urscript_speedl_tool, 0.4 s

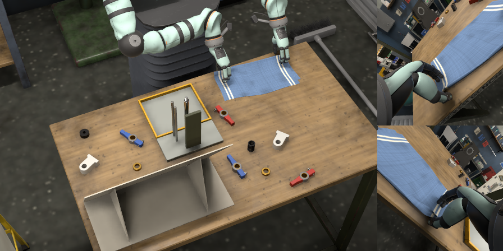R 103 1531 1409, 0 100 0, 38 0 -93, 39, tips 13 13 105, 18 65 105, 3 65 105. L 311 1530 1494, 0 100 0, -38 0 92, 39, tips 12 -13 104, 18 -65 105, 3 -65 105. Base. Camera 1549, -1 79 61, 100 1 0

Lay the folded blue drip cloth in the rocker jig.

speedl(in_tool([-0.001, -0.052, -0.014, 0.00, 0.00, 0.00]), a=5) # right
rq_move(130) # right
set_thumb([0.000, 0.000, 0.000]) # right
set_index([0.000, 0.000, 0.000]) # right
set_middle([0.000, 0.000, 0.000]) # right
speedl(in_tool([0.002, 0.054, -0.017, 0.00, 0.01, 0.01]), a=5) # left
rq_move(131) # left
set_thumb([0.000, 0.000, 0.000]) # left
set_index([0.000, 0.000, 0.000]) # left
set_middle([0.000, 0.000, 0.000]) # left
set_base([0.000, 0.000, 0.000])
